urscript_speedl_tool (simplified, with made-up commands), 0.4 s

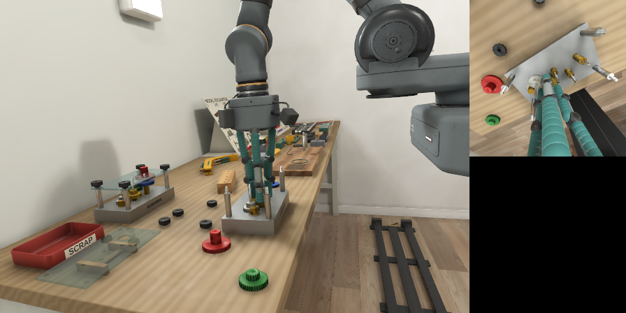R 36 201 621, 0 100 0, 11 0 99, 24. Base. Camera 1062, -2 19 98, 100 8 0

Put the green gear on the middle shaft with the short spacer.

speedl(in_tool([0.000, 0.000, -0.074, 0.00, 0.00, 0.00]), a=5)
rq_move(208)
set_base([0.000, 0.000, 0.000])
